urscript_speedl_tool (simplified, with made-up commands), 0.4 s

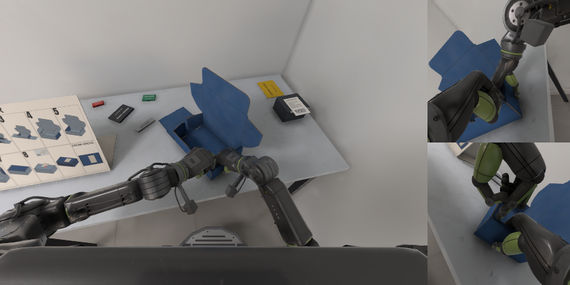R 31 588 288, -12 98 13, -67 -18 72, 5, tips 14 36 126, 21 55 126, 4 55 125, -13 55 121, -28 70 109. L -7 524 262, 30 91 29, -65 42 -64, 0, tips 21 -44 80, 17 -48 125, 6 -44 75, -10 -41 66, -22 -39 60. Base. Head 0 55. Camera 1417, 0 82 57, 100 0 0

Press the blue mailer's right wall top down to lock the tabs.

right: speedl(in_tool([0.000, 0.000, 0.000, 0.00, 0.00, 0.00]), a=5)
right: rq_move(223)
right: set_thumb([-0.002, -0.029, 0.008])
right: set_index([0.001, 0.040, 0.008])
right: set_middle([-0.001, 0.029, 0.005])
right: set_ring([-0.002, 0.032, 0.005])
right: set_little([0.000, 0.000, 0.000])
left: speedl(in_tool([0.000, 0.000, 0.000, 0.00, 0.00, 0.00]), a=5)
left: rq_move(255)
left: set_thumb([0.000, 0.000, 0.000])
left: set_index([0.000, 0.000, 0.000])
left: set_middle([0.000, 0.000, 0.000])
left: set_ring([0.000, 0.000, 0.000])
left: set_little([0.000, 0.000, 0.000])
set_base([0.000, 0.000, 0.000])
set_head([0.00, 0.00])
